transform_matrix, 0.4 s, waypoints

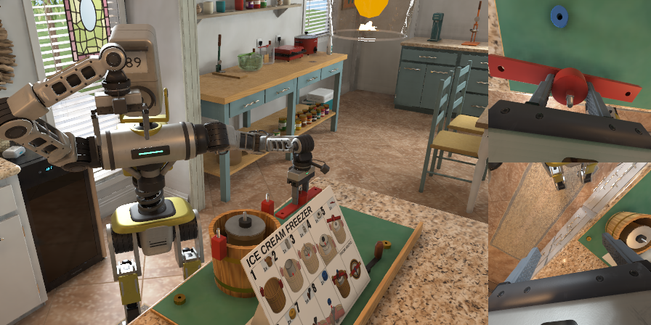R 267 -82 426, 0 0 -100, 0 100 0, 110. L 149 508 76, 0 0 -100, 53 -85 0, 54. Base. Camera 1357 -123 824, -86 30 -41, 33 94 0
right matrix: -1.000 0.000 0.000 0.267 0.000 1.000 0.000 -0.082 0.000 0.000 -1.000 0.426; gripper: 0.110
left matrix: 0.849 0.529 0.005 0.149 0.529 -0.849 -0.003 0.508 0.003 0.005 -1.000 0.076; gripper: 0.054
base: 0.000 0.000 0.000

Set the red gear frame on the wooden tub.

left matrix: 0.830 0.540 0.137 0.219 0.550 -0.834 -0.046 0.434 0.089 0.114 -0.989 0.189; gripper: 0.044
